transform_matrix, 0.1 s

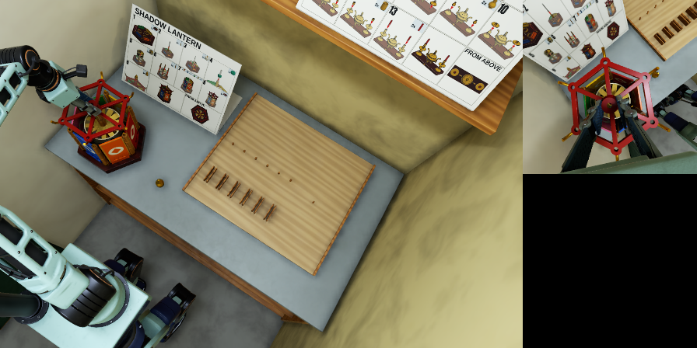R 442 350 266, 28 -13 -95, -40 -92 1, 29. Base. Camera 156 -275 1321, 34 9 -93, 53 -84 12
matrix: 0.872 -0.403 0.277 0.442 -0.381 -0.915 -0.132 0.350 0.307 0.010 -0.952 0.266; gripper: 0.029
base: 0.000 0.000 0.000

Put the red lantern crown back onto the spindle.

matrix: 0.869 -0.403 0.286 0.442 -0.383 -0.915 -0.125 0.350 0.312 -0.001 -0.950 0.263; gripper: 0.000
